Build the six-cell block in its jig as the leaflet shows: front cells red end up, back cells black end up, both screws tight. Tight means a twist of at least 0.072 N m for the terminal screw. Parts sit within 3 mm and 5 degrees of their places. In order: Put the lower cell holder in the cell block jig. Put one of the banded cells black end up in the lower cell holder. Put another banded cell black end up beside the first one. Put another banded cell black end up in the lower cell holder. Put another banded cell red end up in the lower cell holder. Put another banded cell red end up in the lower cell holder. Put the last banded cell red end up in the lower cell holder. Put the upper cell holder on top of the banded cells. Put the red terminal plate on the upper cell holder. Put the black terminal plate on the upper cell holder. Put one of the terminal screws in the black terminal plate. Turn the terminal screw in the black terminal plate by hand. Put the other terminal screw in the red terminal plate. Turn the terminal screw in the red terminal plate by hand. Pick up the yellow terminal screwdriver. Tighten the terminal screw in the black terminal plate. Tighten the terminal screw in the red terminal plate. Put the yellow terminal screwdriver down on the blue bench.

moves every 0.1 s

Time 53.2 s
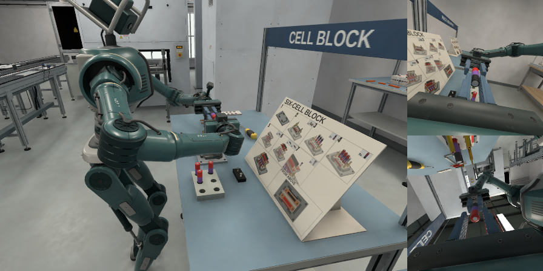C525 R510571442481499598402500481034e459551349 L509571449519500402402501481017e457585564

R502501484498499500500 L499501511504500501500
R502503479495499500500 L498503513509500502500
R500507477490500498500 L499505510515500503500
R496511478485500497500 L500507505521500504500
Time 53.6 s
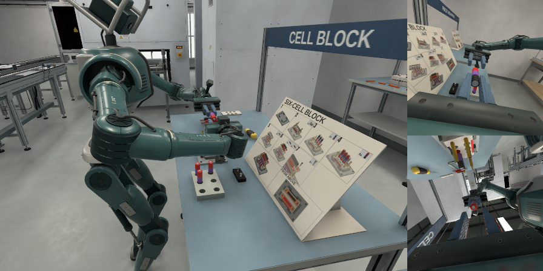C525 R511572434481508598402500481034e456547347 L509572453519513403402500481017e460576571

R493513482480500496500 L502508503525500505500
R492516485476500496500 L503509503528500505500
R491516486475500496500 L503509503529500505500
R491516485475500495500 L503508503528500505500e523452481
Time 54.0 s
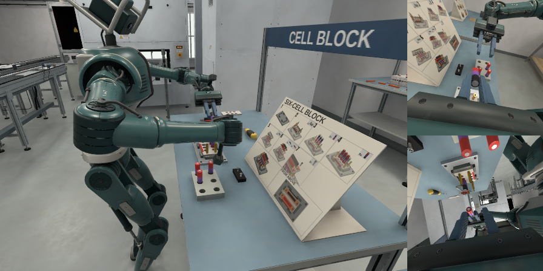C525 R507579427482541590402499481034e451540345 L510576454516552416402501481017e472553570

R491516484474500495500 L503508504528500505500e520456477
R491515484474500496500 L502507505528500505500
R491514484475500496500 L501506505528500505500
R491515483475500495500 L502505505528500505500
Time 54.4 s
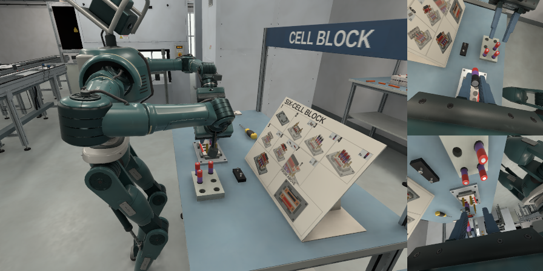C525 R504585420486572568402499481034e447536343 L511579457511583445402501482017e480536558

R492515482475500495500 L502505505528500505500
R492514482475499496500 L502505505527500505500
R492513482474499496500 L502508505526500504500
R492512482475500495500 L501511505523500504500
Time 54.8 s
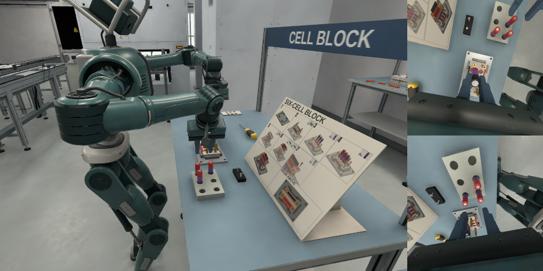C525 R500591412492593535402499481034e447536343 L512582459504598483402501482017e483525539

R493512483477500495500 L500520503516500503500
R493512485479500496500 L500529502509500501500
R495512489484500498500 L501536501504500500500
R497511493489500499500 L501535500501500500500
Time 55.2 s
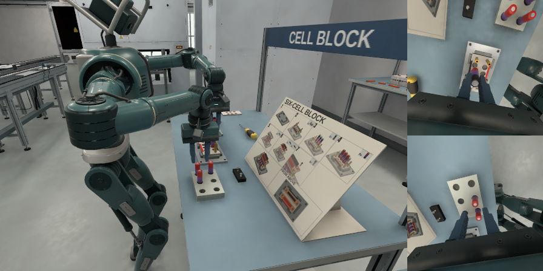C525 R497596406498600508402500481034e450538344 L512592460501600500402501482017e484529530

R499509497495500499500 L500527500
R499506499 L500516500500500500500
R499503500500500500500 L500507500
hold
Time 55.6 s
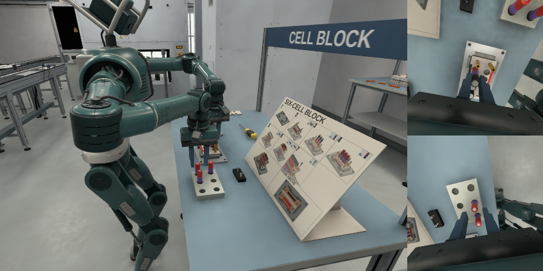C525 R497599405499600501402500482034e451540345 L512602460501600500402501482017e484533529

hold
R500500500
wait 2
R501505500 L500501500
R501512500 L500502501501500500500
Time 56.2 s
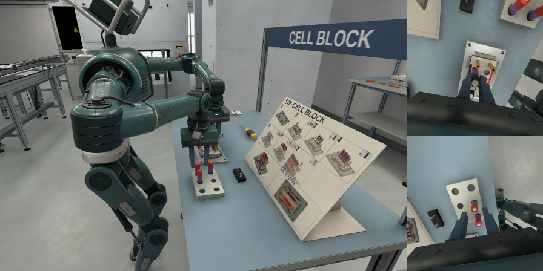C525 R497600405499600501402500482034e451540345 L512603460501600500402501482017e485533529

R501520500 L499505501
R500524500 L499507500
R500520500 L499509500
R500512500 L500509500
